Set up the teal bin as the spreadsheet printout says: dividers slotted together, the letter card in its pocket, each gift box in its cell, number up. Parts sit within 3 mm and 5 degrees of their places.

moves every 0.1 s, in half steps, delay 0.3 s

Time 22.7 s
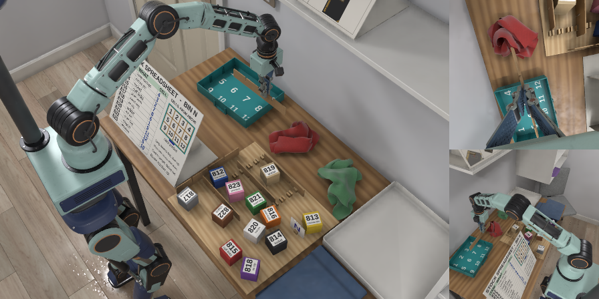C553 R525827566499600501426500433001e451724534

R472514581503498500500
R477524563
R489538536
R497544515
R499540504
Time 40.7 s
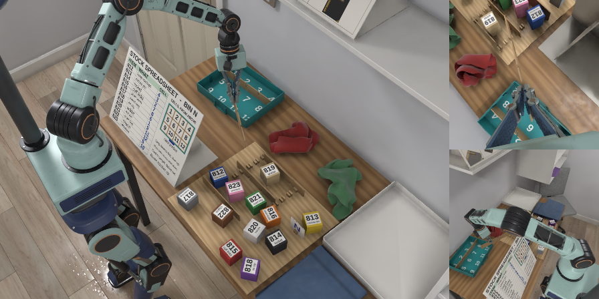C553 R499828561506597475403500476002e426716548

R479504591500464500500
R478502590503466500500
R477504584503468500500
R480512572501472498500
R485524556500478500500
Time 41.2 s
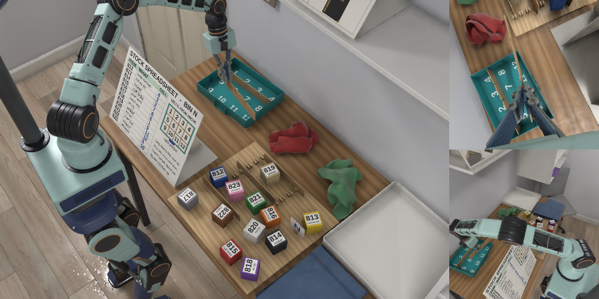C553 R493829585514597478416499446002e421722553

R492536531502486501500
R496540509
R500534500
R500524500
R500514500
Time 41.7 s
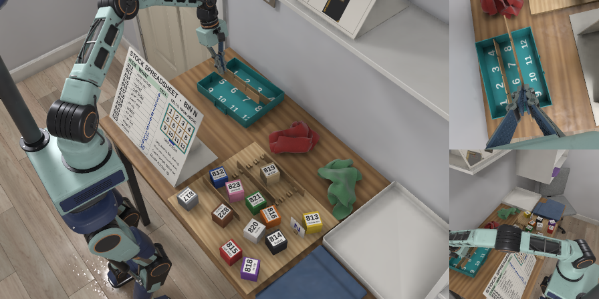C553 R489836598517597481427499432002e420729557

hold
hold
R501500498498500499500
hold
R500500500
hold
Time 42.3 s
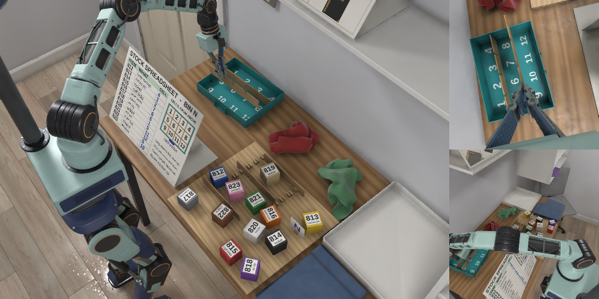C553 R489839598517597481427500432002e421731558

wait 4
R500504500
R500508500
R500510500
R500510500
R500510500
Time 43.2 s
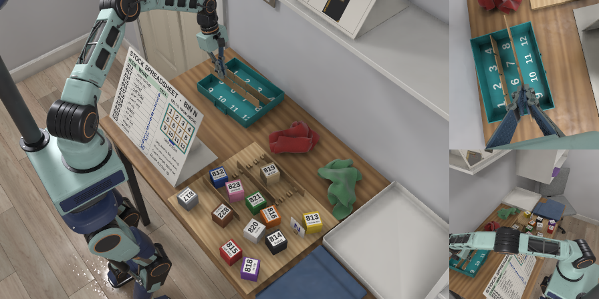C553 R489840598518597481427500432002e421731558

R500512497
R500512497
R498512499
R500510500
R500510500
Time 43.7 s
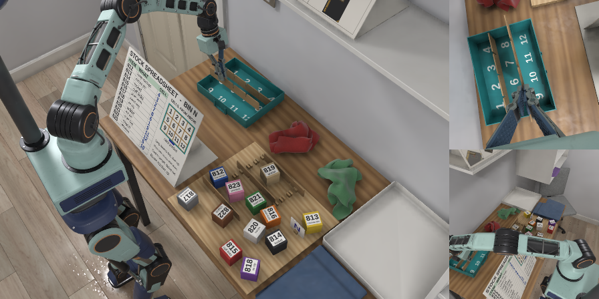C553 R489843597518597481427500432002e421733558

R500512500
R500512500
R500510500
R500510500
R500510500
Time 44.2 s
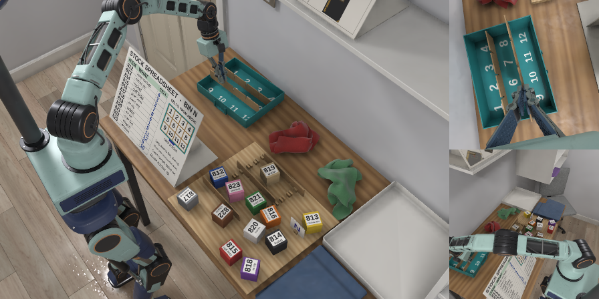C553 R489846597518597481427500432002e421735559

R500512500
R500512500
R500510500
R500510500
R500510500
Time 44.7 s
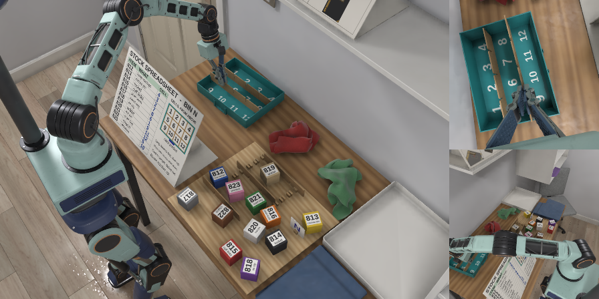C553 R489849597518597480427500432002e422737559

R500512500
R500512500
R500512500
R500510500
R500500500
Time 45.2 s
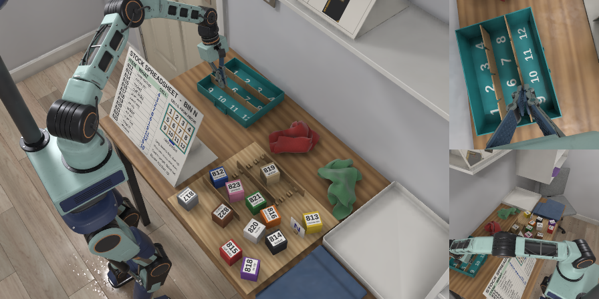C553 R489852597518596480427500432002e422739560

hold
hold
hold
hold
hold
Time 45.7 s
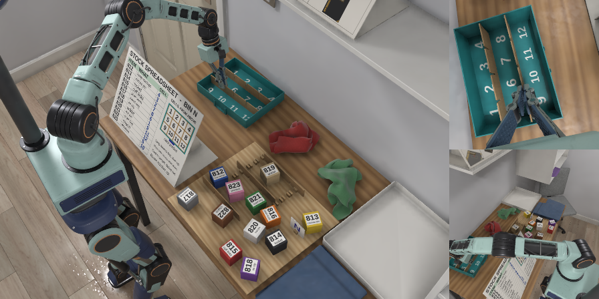C553 R489853597518597481427500432002e422739560

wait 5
R500500500500500500514
R500500500500500500508
hold
hold
hold
hold
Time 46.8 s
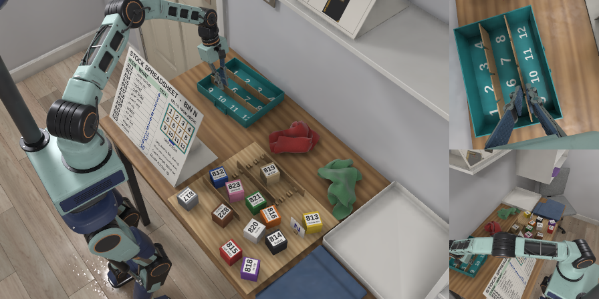C553 R489853597518596481427500432014e422739560

R500490500
R500476500
R500460500
R500448500
R503442490502500501500
R508440471
